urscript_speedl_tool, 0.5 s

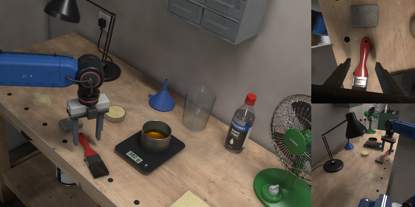R -116 884 956, 0 100 0, 88 0 47, 70. Camera 932, 8 59 80, 99 -14 0

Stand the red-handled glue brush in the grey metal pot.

speedl(in_tool([-0.003, -0.001, 0.054, 0.00, 0.00, 0.00]), a=5)
rq_move(115)
